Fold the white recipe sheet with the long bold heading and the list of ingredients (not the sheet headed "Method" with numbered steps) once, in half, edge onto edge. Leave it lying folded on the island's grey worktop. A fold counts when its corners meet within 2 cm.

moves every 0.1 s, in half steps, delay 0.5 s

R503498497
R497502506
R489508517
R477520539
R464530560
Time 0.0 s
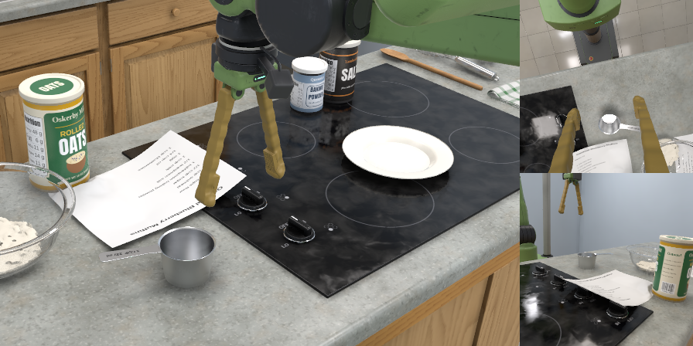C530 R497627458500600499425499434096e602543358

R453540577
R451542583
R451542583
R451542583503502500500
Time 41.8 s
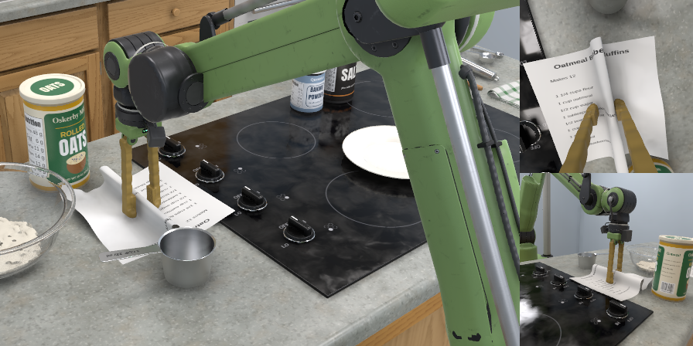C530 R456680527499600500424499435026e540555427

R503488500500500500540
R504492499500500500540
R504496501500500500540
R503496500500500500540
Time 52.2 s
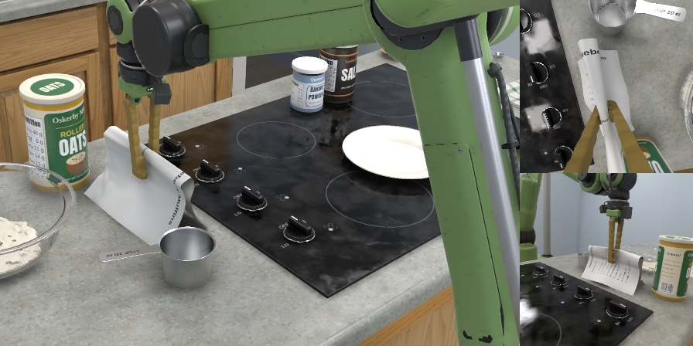C530 R458657526500600499425499434001e546550420

hold
hold
hold
hold
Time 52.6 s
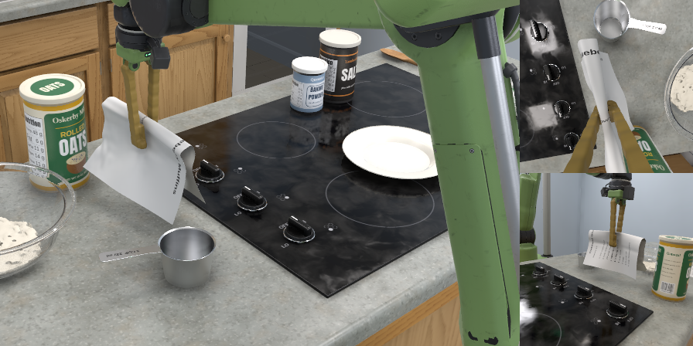C530 R458648526500600500425500434001e548549418

hold
R499498496495500509500
R496502493486500517500
R494504492476500527500
R491506489468500536500
R490504487464500540500
R490504487464500543500
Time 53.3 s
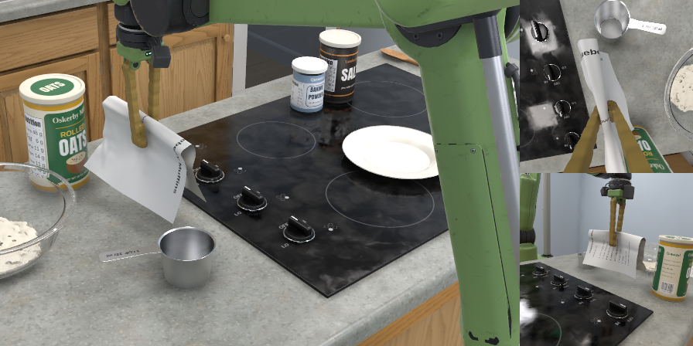C530 R458648526500600500425500434001e548549417

R490504487464500543500
R491502486461500543500
R490502487461500543500
R488504489463500542500
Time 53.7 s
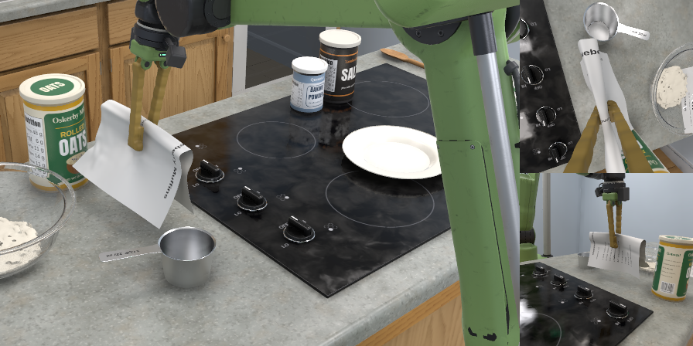C530 R456649524477595480429470437001e551550423

R491510489467500537500
R491522489472500532500
R494540492481500520500
R499558496490500510500
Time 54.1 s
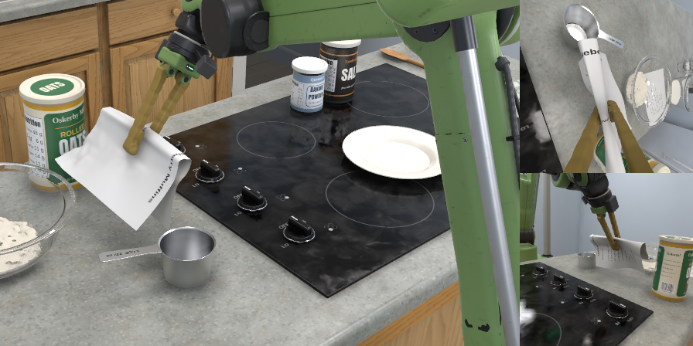C530 R454650522453578459442437448001e552553430

R504564501
R511562508
R516558512
R517552514
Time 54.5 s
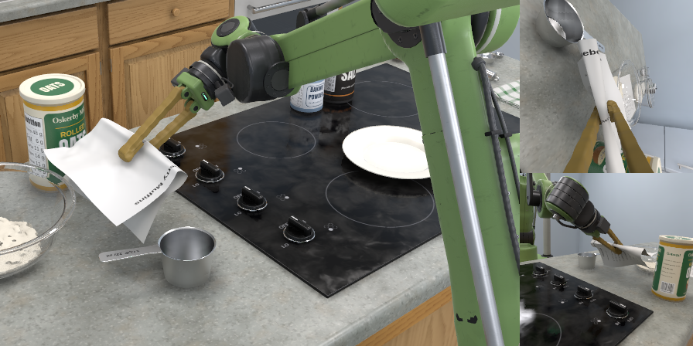C530 R451655520433547442465412469001e550561444

R514534508503500497500
R510516504506500494515
R507504504511498486500
R507496504519498477531
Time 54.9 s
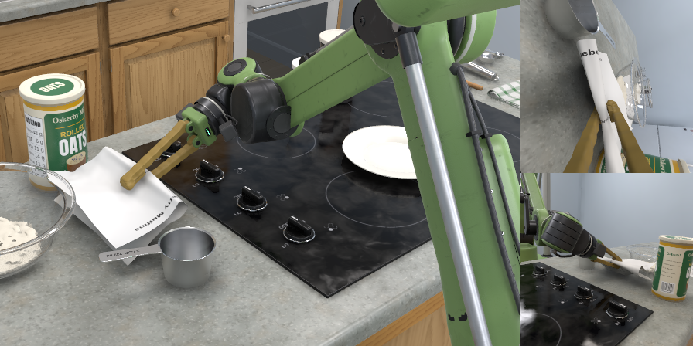C530 R452667520432543441468410472001e548565450

R507492504528500468500
R511494505535502461532
R511498508536500460500
R514500508537500458528
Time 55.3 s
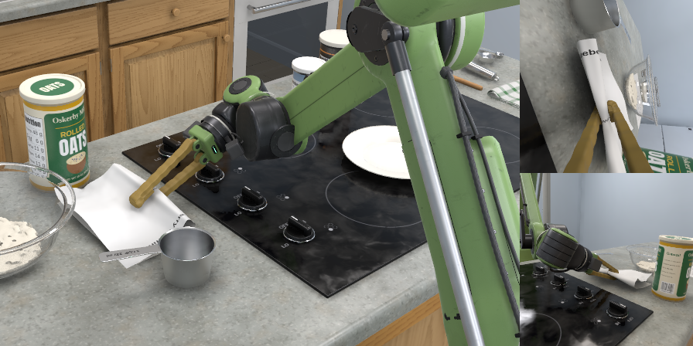C530 R455676523432545442466411470002e547569454

R514504508537502458500
R514506508537502458523
R513510510537500458500
R511512508536500460508
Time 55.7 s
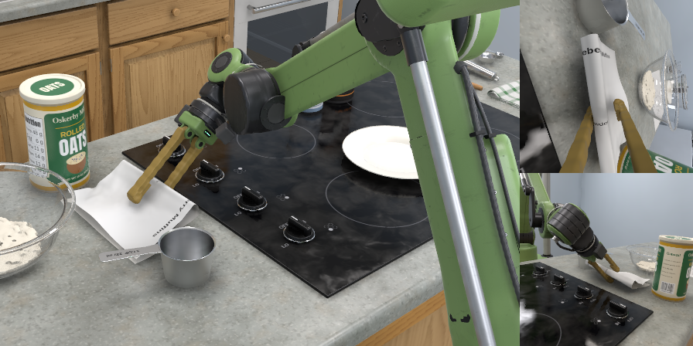C530 R456675524446570453447428454031e548561444

R507510504530500465500
R506508503524500473500
R504506501515500481500
R501504499508500491500
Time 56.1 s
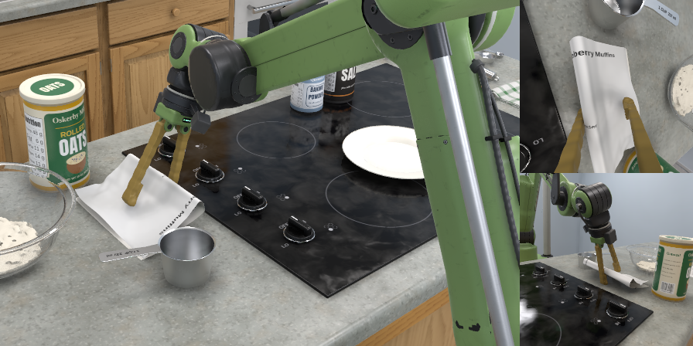C530 R459677527476595479428468438069e545554430

hold
R501502499501500499500
hold
hold
